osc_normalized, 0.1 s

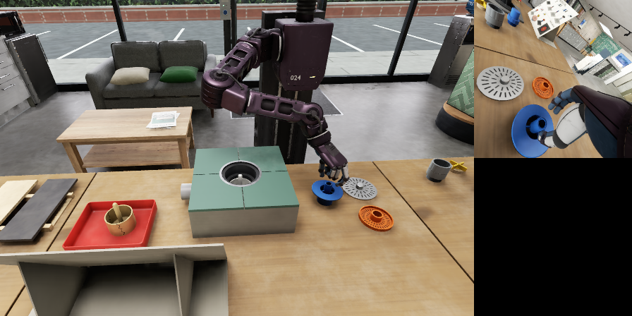R 463 6 82, 0 0 -100, 75 66 0, 39, tips 13 13 104, 20 65 105, 5 65 105, -8 34 55, -18 33 50. Base. Camera 1027 -313 567, -82 6 -57, 8 100 -1

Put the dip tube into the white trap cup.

[0.000, -0.001, -0.020, 0.000, 0.000, 0.000, 0.07, 0.000, 0.000, 0.000, 0.000, 0.000, 0.000, 0.000, -0.007, 0.000, 0.000, 0.000, 0.000, 0.000, 0.000, 0.000, 0.000, 0.000, 0.000]
